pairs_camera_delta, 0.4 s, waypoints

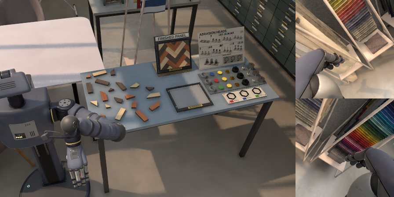R -761 488 1108, -5 69 72, 27 70 -66, 96, tips 15 -12 123, 21 106 124, 4 106 125, -13 107 122, -28 104 102. L -305 314 1218, -5 69 72, -27 -70 66, 96, tips 15 12 123, 21 -106 124, 4 -106 125, -13 -107 122, -28 -104 102. Base. Camera 1530, 5 -69 -72

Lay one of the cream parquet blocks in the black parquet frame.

R: position x=+2 y=+0 z=+0 rotation rx=+0.0 ry=-0.1 rz=+0.1 | L: position x=+2 y=+1 z=+0 rotation rx=+0.0 ry=-0.1 rz=+0.1 | base forward=+83 left=+8 turn_left=+12.1
